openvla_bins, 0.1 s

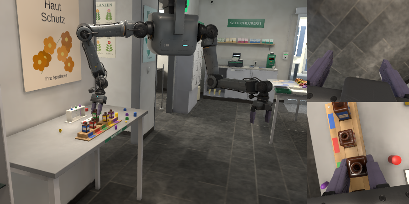R -383 73 1648, -18 97 -15, -93 -12 34, 34. L 641 113 1494, -3 97 24, -97 3 -25, 94. Base. Camera 1473, 3 -97 -24

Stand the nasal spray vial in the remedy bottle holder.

132 130 130 128 127 128 64 128 128 128 128 128 128 255 128 128 128
